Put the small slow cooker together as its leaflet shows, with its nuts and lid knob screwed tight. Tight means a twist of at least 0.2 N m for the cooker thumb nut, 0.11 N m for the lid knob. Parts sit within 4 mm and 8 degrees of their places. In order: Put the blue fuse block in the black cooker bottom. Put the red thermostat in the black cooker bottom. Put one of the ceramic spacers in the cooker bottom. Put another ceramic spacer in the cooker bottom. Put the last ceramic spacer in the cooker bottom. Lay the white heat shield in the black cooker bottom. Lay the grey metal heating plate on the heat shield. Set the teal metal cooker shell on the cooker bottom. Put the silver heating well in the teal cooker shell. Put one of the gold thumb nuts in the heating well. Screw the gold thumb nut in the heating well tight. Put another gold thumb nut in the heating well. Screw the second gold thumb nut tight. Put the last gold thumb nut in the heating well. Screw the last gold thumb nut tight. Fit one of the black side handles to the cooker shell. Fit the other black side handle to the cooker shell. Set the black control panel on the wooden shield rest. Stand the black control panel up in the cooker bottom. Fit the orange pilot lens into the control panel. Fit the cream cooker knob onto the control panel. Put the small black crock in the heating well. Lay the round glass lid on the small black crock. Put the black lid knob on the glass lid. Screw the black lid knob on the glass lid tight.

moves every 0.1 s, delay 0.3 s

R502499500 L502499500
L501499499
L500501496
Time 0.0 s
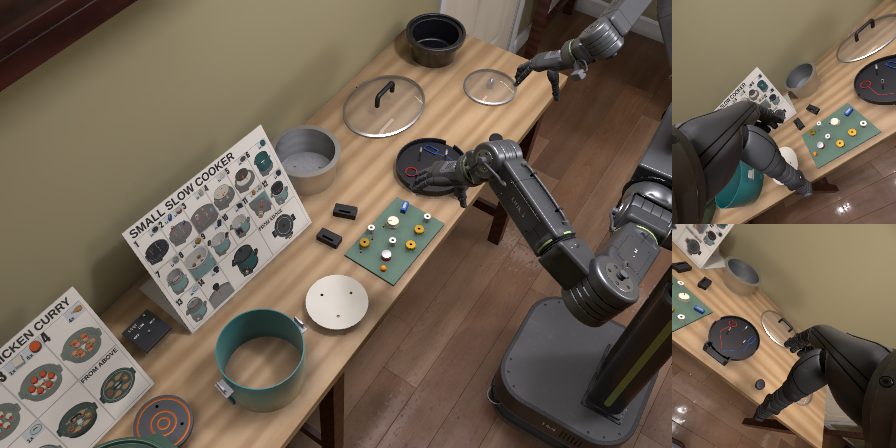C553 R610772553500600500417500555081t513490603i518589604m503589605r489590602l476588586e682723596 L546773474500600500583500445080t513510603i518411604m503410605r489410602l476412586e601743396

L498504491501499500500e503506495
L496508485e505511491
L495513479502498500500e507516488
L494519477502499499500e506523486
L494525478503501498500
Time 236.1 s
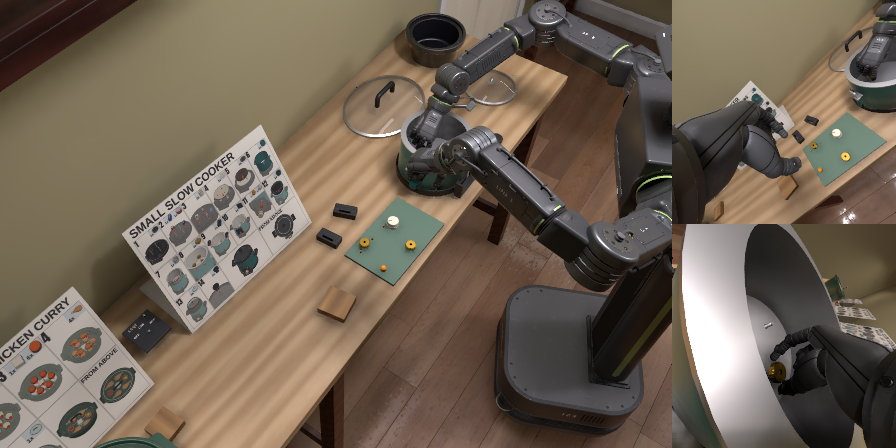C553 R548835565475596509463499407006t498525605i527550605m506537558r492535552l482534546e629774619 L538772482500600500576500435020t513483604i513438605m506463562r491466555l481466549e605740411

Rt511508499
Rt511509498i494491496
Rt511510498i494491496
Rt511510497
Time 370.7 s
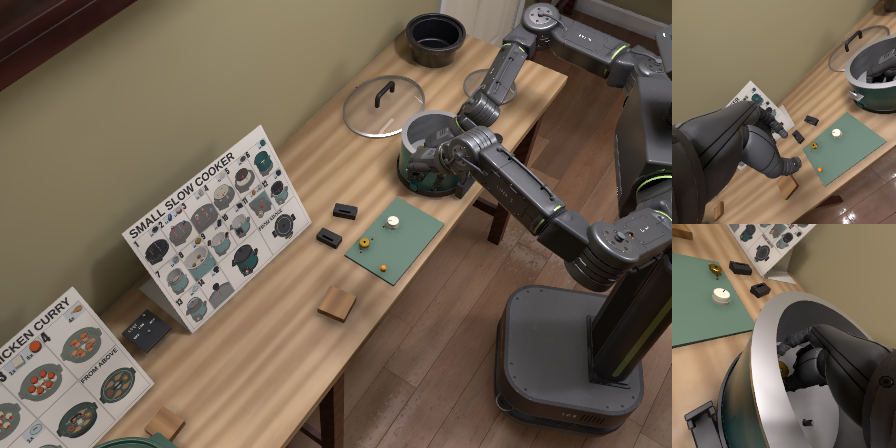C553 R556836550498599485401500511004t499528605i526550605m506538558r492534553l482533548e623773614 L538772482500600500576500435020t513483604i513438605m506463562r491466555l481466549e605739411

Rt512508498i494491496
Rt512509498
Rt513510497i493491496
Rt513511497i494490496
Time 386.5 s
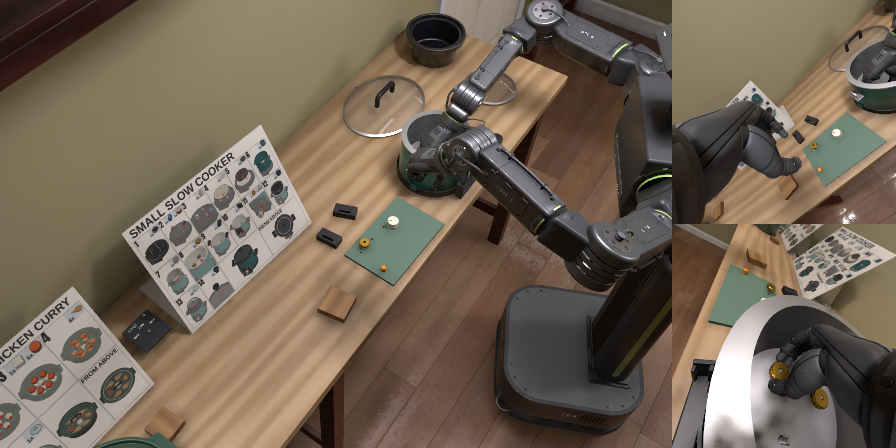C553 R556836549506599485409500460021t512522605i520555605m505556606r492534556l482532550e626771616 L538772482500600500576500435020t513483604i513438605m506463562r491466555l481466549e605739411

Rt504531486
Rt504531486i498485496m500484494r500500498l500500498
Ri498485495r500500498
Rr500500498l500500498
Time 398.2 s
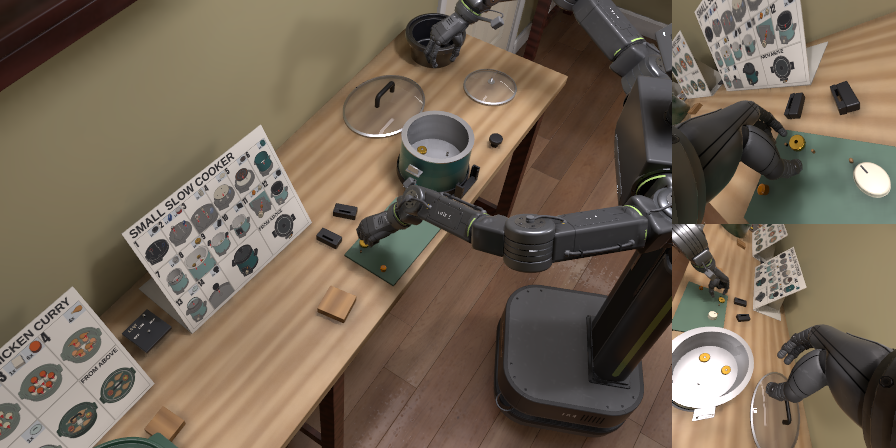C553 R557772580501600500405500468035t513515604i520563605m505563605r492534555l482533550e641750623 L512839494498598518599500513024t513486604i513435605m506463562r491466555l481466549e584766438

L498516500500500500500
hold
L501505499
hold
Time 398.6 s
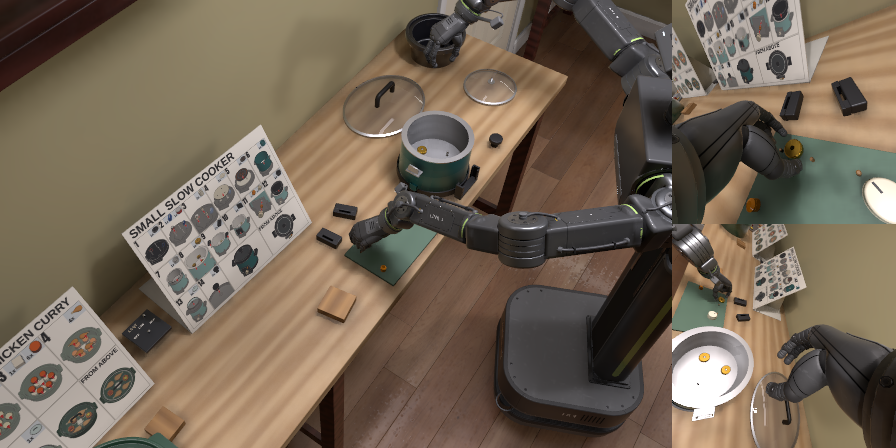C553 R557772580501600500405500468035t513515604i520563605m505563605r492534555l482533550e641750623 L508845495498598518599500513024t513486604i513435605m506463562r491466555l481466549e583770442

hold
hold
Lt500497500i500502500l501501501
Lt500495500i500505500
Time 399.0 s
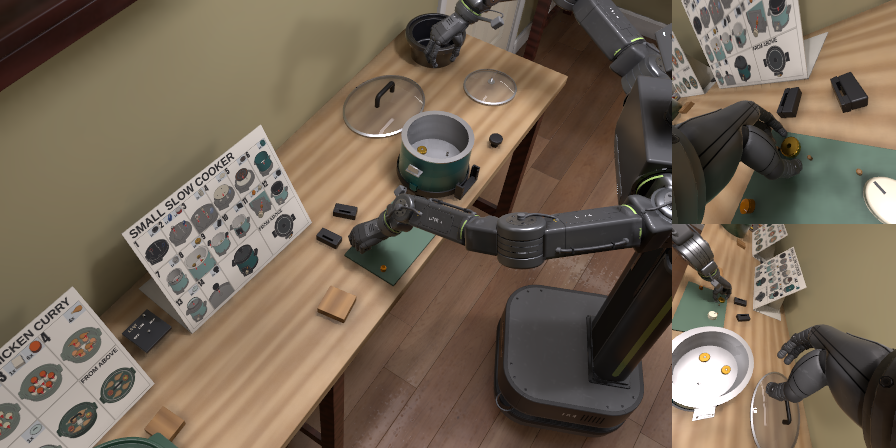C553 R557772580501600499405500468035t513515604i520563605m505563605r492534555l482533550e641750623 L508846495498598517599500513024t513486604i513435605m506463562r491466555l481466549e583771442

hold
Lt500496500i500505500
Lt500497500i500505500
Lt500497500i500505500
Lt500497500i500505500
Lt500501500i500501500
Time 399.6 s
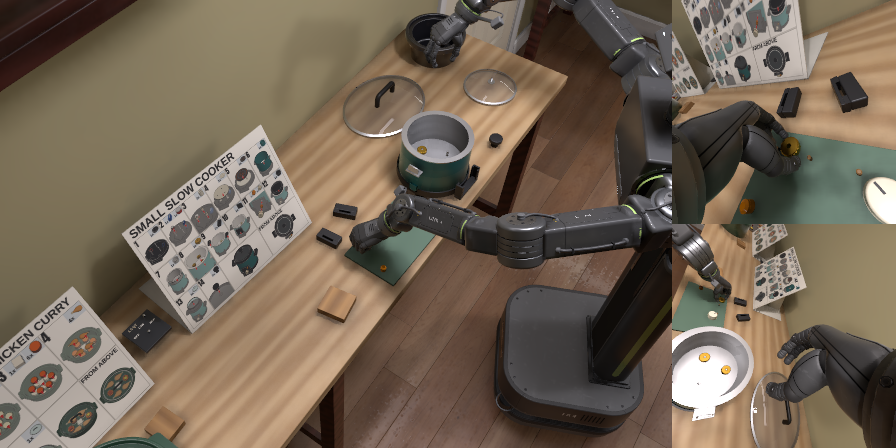C553 R557772580501600499405500468035t513515604i520563605m505563605r492534555l482533550e641750623 L508846495498598517599500513016t513481604i513441605m506463562r491466555l482467550e583771442

Lt500496499i500505498r500500499l500500499
Lt500491498i501510497m500500497r500500497l500500498
Lt501488498i502511497l501500498
Ll501500498
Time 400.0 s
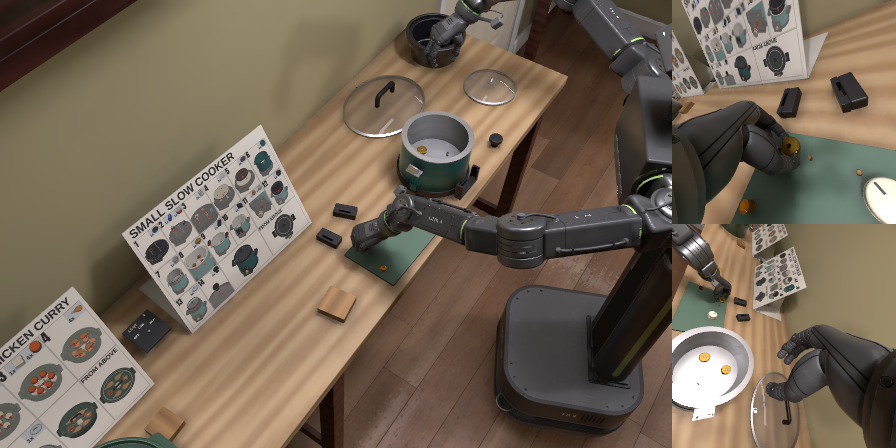C553 R557772580501600499405500468035t513515604i520563605m505563605r492534555l482533550e641750623 L508846495498598517599500513014t513480604i513443606m506463562r491466555l482467550e583771442

Lt501488497i501510497m500500497r500500498l501499498
Li501511497r500500498
Lm500500497r500500498l500500498
hold
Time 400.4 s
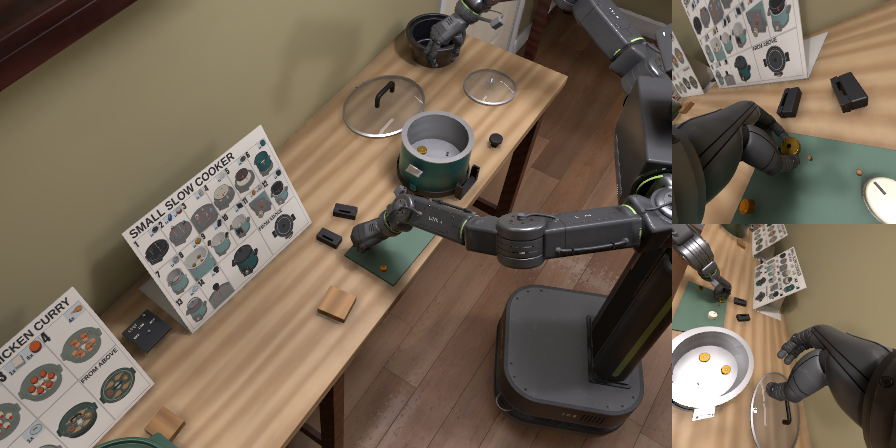C553 R557772580501600499405500468035t513515604i520563605m505563605r492534555l482533550e641750623 L508846495498598517599500513012t513479604i514445605m506463559r491466553l483467548e583771442

Lm500500498r500500498l500500498
L502498500
L506489504500501500500m500500498r500499498l500499498
L512478510500502500500
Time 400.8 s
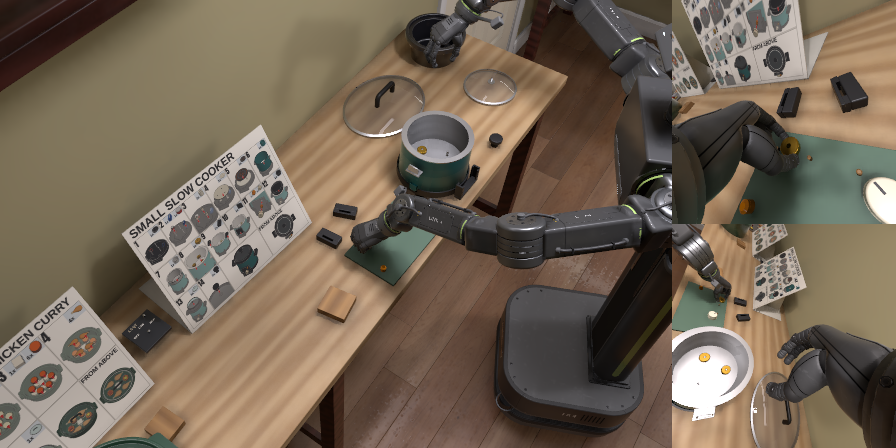C553 R557772580501600499405500468035t513515604i520563605m505563605r492534555l482533550e641750623 L508846495498598517599500513012t512478604i513445605m506463556r492466551l482467546e583771442

L523470522500504500500
L534466534500507500500t502489498m500499499r500499499l500499499e501474503
L542465543500510500500
L545465547500513500500
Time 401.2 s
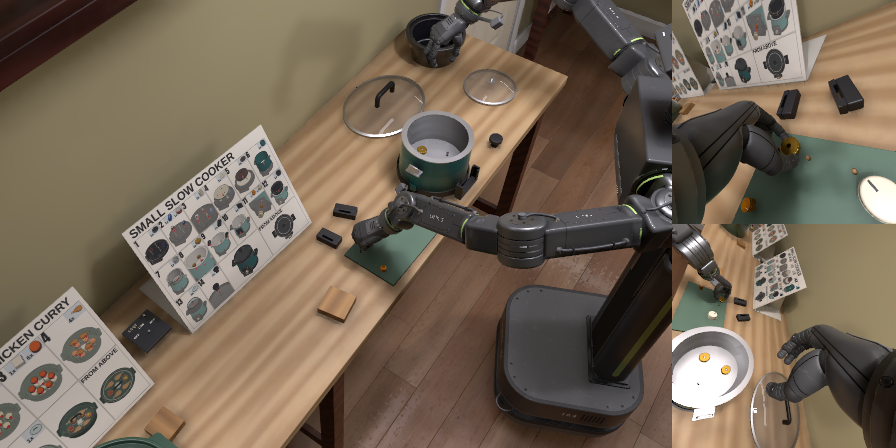C553 R557772580501600499405501468035t513515604i520563605m505563605r492534555l482533550e641750623 L510843497498598517599500512012t512478604i513445605m506463554r492465548l482466544e583768441

L547465548500516500500
L546465548500518499500
L545463546500521499500e503477511
L543462544500523499500e503478511
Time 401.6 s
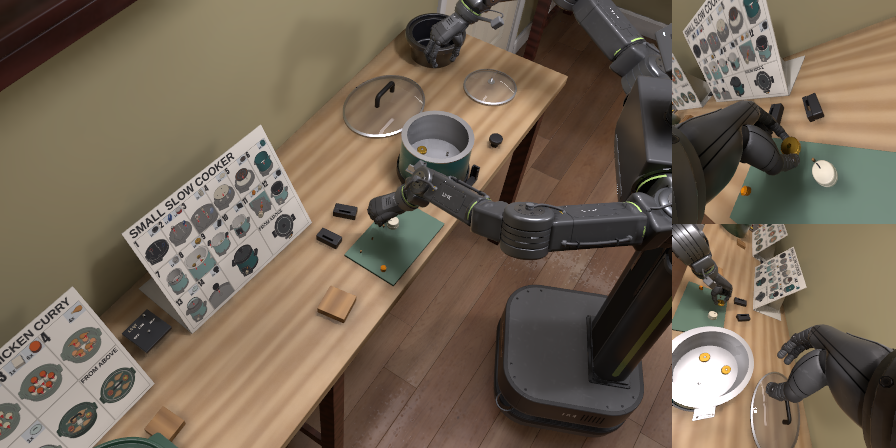C553 R557772580501600499405501468035t513515604i520563605m505563605r492534555l482533550e641750623 L522832510499598517600500502012t513478604i513445605m506462553r492465548l482465543e584759442

L539461539500525500500e504478509
L534462534500526500500
L529465530500526500500
L527469528500527499500
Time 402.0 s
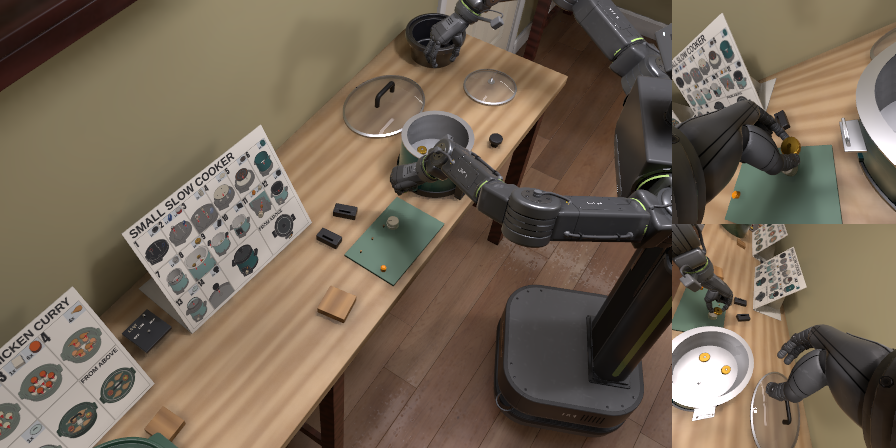C553 R557772580501600499405501468035t513515604i520563605m505563605r492534555l482533550e641750623 L535821524503599517598500480012t513478604i513445605m506462553r492465548l482465543e585752445

L526474530500527499500
L528482533500526499500
L532492540501525499500e497504523
L537503547501523500500e496508532
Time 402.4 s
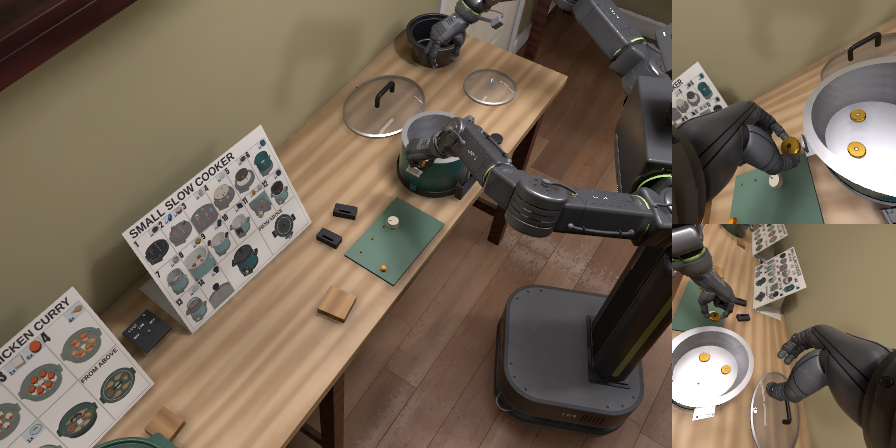C553 R557772580501600499405500468035t513515604i520563605m505563605r492534555l482533550e641750623 L545810534508599514588500453012t513478604i513445605m506462553r492465548l482465543e585748447

L539516551501520500500e496512539
L539527551501517500500
L534540543500512500500
L527548534501508500500
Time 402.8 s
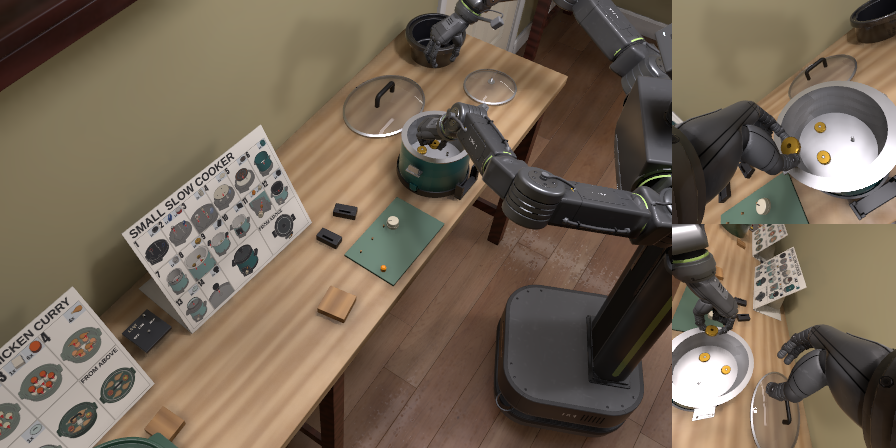C553 R557772580501600500405501468035t513515604i520563605m505563605r492534555l482533550e641750623 L554808547512599512573499431012t513478604i513445605m506462553r492465548l482465543e584750456

L517548520
L509542509501502500500e498524515
L504528502e499515509
hold
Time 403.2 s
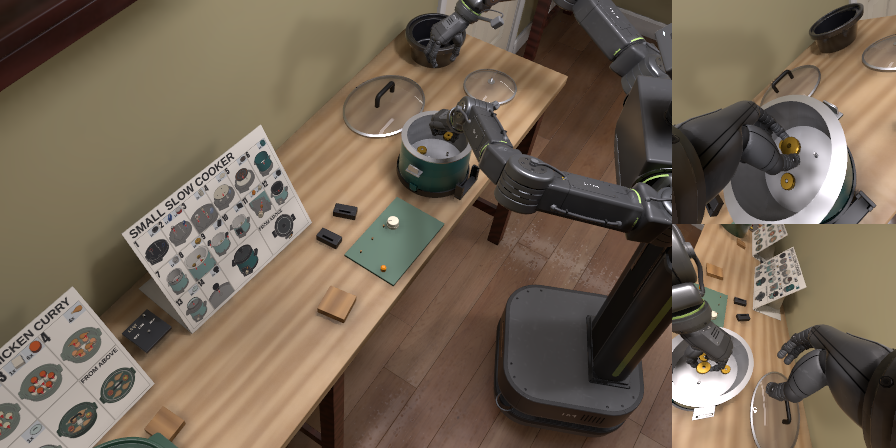C553 R557772580501600499405500468035t513515604i520563605m505563605r492534555l482533550e641750623 L564820561514599510563499422012t513478604i513445605m506462553r492465548l482465543e583758467

hold
hold
hold
hold
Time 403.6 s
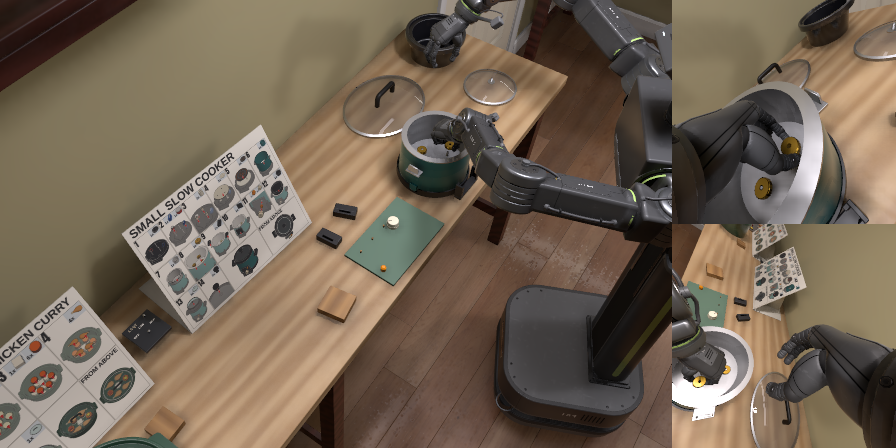C553 R557772580501600499405500468035t513515604i520563605m505563605r492534555l482533550e641750623 L566829563514598510562499421012t513478604i513445605m506462553r492465548l482465543e583761469

hold
hold
L501499498
hold
L500499498
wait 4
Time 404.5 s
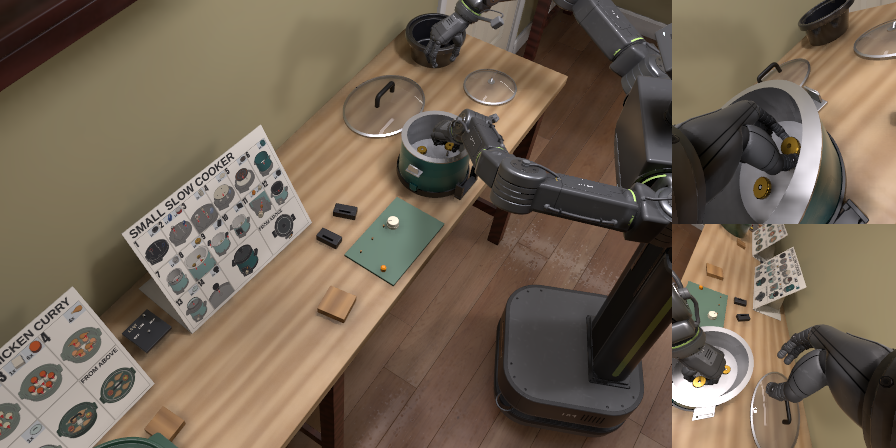C553 R557772580501600499405500468035t513515604i520563605m505563605r492534555l482533550e641750623 L566829563514599510562499421012t513478604i513445605m506462553r492465548l482465543e583761469

L501501498500500499500
L500503498
L499505498
L500506498500500499500
L501507499
L501507499
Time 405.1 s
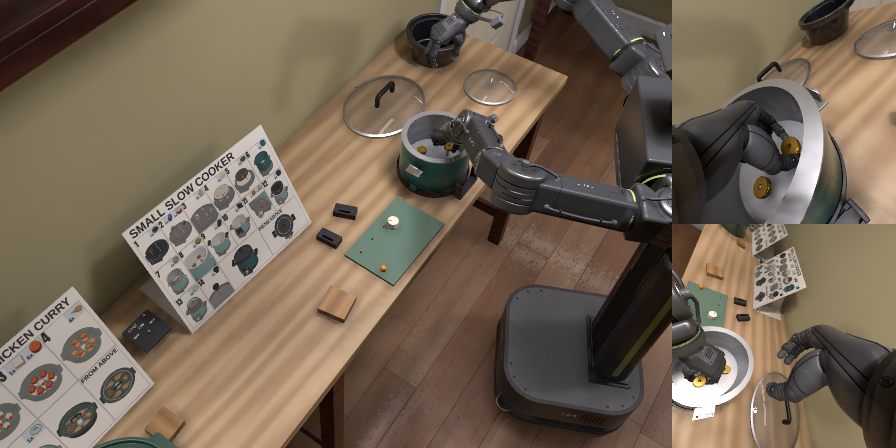C553 R557772580501600499405500468035t513515604i520563605m505563605r492534555l482533550e641750623 L565830563515598510562499421012t513478604i513445605m506462553r492465548l482465543e583762469

L501507499
L501506499
L501506499
L501506499
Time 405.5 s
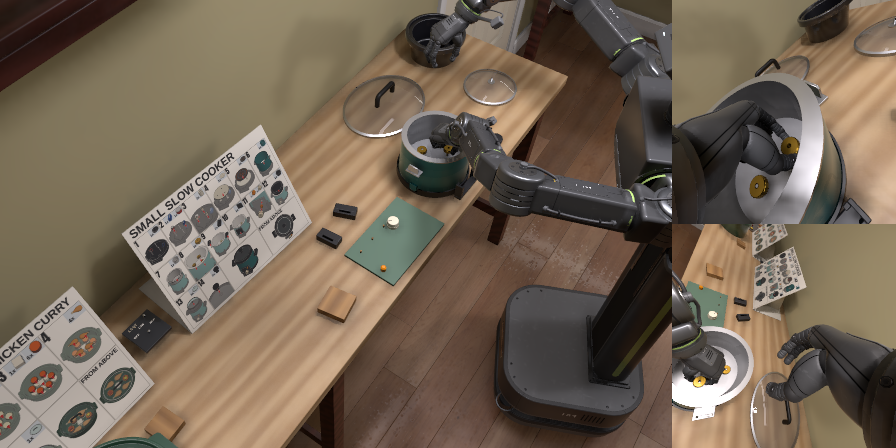C553 R557772580501600499405500468035t513515604i520563605m505563605r492534555l482533550e641750623 L565833563516598510562498421012t513478604i513445605m506462553r492465548l482465543e583763469

hold
L501502498
hold
L501499499
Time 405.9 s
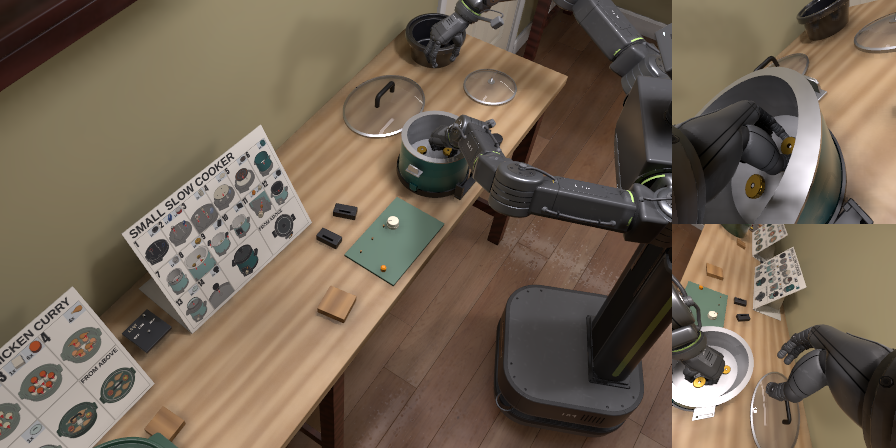C553 R557772580501600499405500468035t513515604i520563605m505563605r492534555l482533550e641750623 L565835563516598510562498421012t513478604i513445605m506462553r492465548l482465543e583765469

L501499499
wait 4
Lt501491498i501508498m500500501r500500501l500500501
L501500498t500503500i500497500m500500502
Lt500505500i500495500r500501502l500501502
Lm500500502r500501502
Lt501503500i499498500m500500502
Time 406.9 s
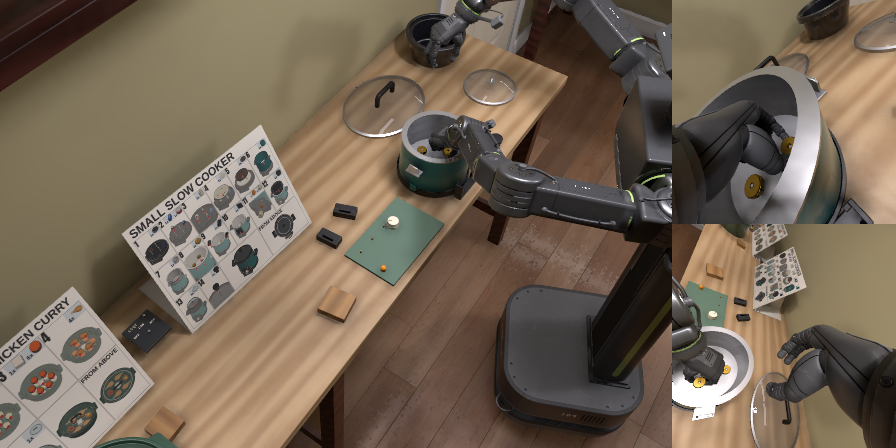C553 R557772580501600499405500468035t513515604i520563605m505563605r492534555l482533550e641750623 L565835563516598510562498421013t513479604i513444605m506462554r492465548l481465544e583765469

Lt502501500r500500502l501500501
Lt502499500i499501500m500500502
Lt501495499i500505499
Lt500488498i501511498r500500501l500500501
Lt500484497i502516497
Lt497486497i503515496m500500501
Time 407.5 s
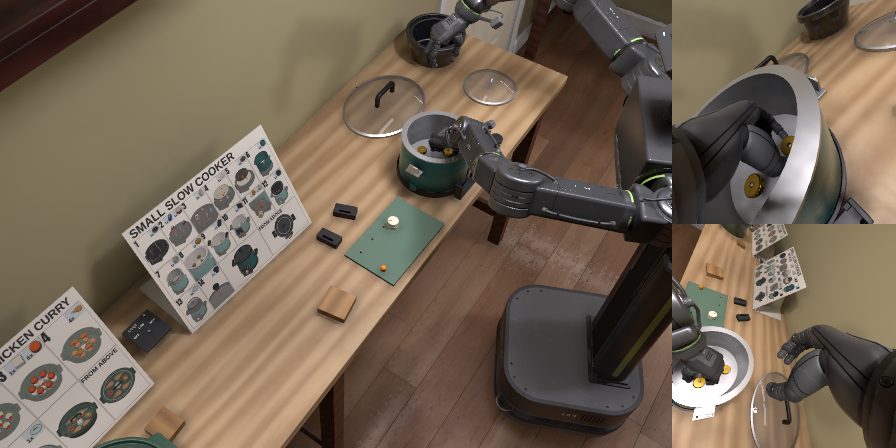C553 R557772580501600499405500468035t513515604i520563605m505563605r492534555l482533550e641750623 L565835562516598510562498421018t515483604i512441605m506462557r492466551l482466546e583765469

Lr500500501
Lt496486497
Lt496486497i503515496
Lt497485497i504515496
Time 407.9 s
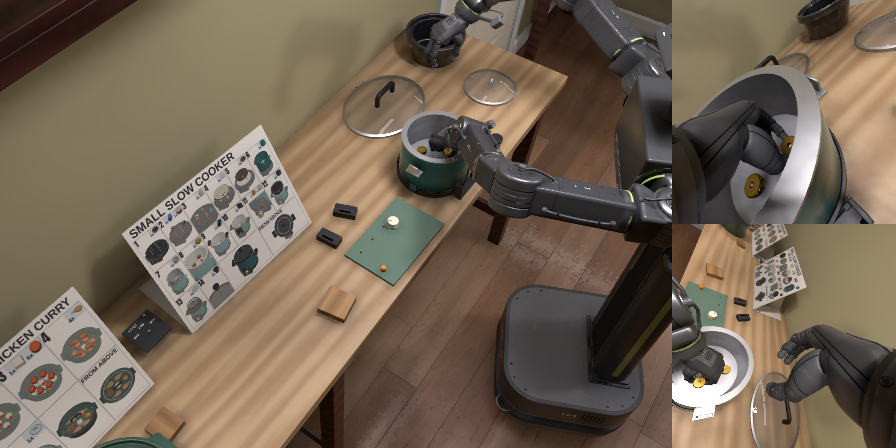C553 R557772580501600499405500468035t513515604i520563605m505563605r492534555l482533550e641750623 L565835562516598510562498421011t514478604i513445605m506462558r492466552l482466546e583765469

Lt497484496l500500501
Lt498483497i502516495
Li500517495
Lt501484498i499517495
